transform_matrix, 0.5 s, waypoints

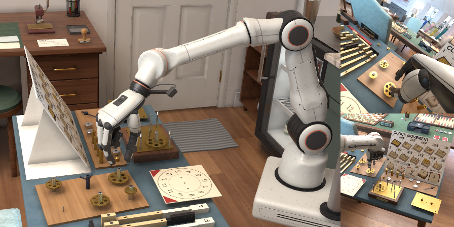R 569 367 90, -9 12 -99, 64 77 3, 14, tips 21 41 176, 22 91 178, 9 62 106, -14 57 94, -31 55 85. Base. Camera 70 1614 913, 25 -86 -45, -95 -31 7
matrix: -0.764 0.639 -0.092 0.569 0.629 0.768 0.119 0.367 0.147 0.033 -0.989 0.090; gripper: 0.014; thumb: 0.021 0.041 0.176; index: 0.022 0.091 0.178; middle: 0.009 0.062 0.106; ring: -0.014 0.057 0.094; little: -0.031 0.055 0.085
base: 0.000 0.000 0.000

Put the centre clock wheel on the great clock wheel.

matrix: -0.757 0.649 -0.076 0.572 0.638 0.759 0.128 0.367 0.141 0.049 -0.989 0.056; gripper: 0.013; thumb: 0.022 0.041 0.176; index: 0.021 0.091 0.177; middle: 0.009 0.062 0.105; little: -0.030 0.055 0.084
